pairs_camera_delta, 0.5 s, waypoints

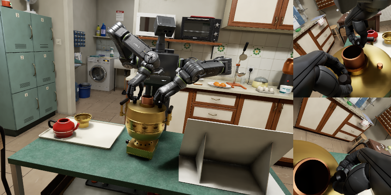R -53 2 867, -7 95 29, -79 12 -60, 20, tips 13 24 104, 20 56 105, 5 57 105, -8 34 50, -18 33 45. L 64 22 838, -25 78 58, 88 -7 47, 20, tips 13 -22 104, 20 -54 105, 6 -56 105, -9 -36 47, -18 -36 43. Base. Camera 532, 8 -95 -29

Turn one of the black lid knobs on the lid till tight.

R: position x=+0 y=-1 z=+0 rotation rx=+2.2 ry=-27.2 rz=-7.6 grip=+8 thumb thumb_x=+0 thumb_y=-5 thumb_z=+0 index index_x=+0 index_y=+5 index_z=+0 middle middle_x=+0 middle_y=+5 middle_z=+0 ring ring_x=+0 ring_y=+0 ring_z=+1 little little_x=+0 little_y=+0 little_z=+0 | L: position x=+1 y=+0 z=+0 rotation rx=+0.0 ry=-0.1 rz=+0.0 grip=-15 thumb thumb_x=+1 thumb_y=-14 thumb_z=-4 index index_x=-1 index_y=+6 index_z=-2 middle middle_x=+0 middle_y=+7 middle_z=-2 ring ring_x=+0 ring_y=+0 ring_z=+0 little little_x=+0 little_y=+0 little_z=+0
